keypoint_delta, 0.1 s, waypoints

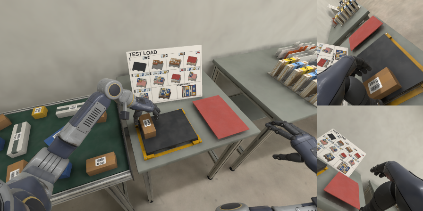R 404 470 270, -22 71 67, -22 -71 67, 96, tips 15 -12 123, 21 106 124, 4 106 125, -13 107 122, -28 104 102. L -55 537 414, -1 100 1, -95 0 -32, 74, tips 15 -2 124, 21 -91 125, 4 -91 125, -13 -92 122, -28 -93 108. Base. Camera 641, 0 73 69, 100 0 0

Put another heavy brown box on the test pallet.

R500499501500501499500502500t500500500i500500500m500500500r500500500 L482491483513500482489500513t500501500i500500500m500500500r500500500l500500500 B500500500
